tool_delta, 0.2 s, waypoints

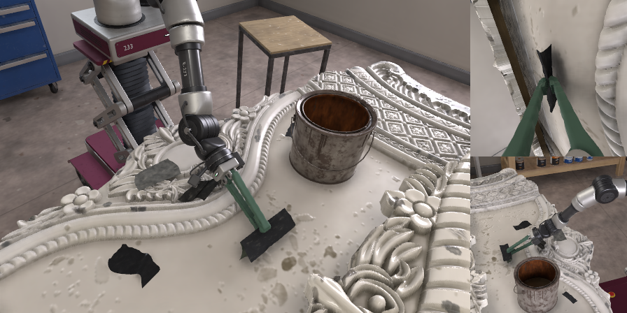R 77 612 449, 56 47 -68, -31 88 36, 1. Camera 1370, 2 67 74, 100 -3 0

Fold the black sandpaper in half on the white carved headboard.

R500503501500500500499
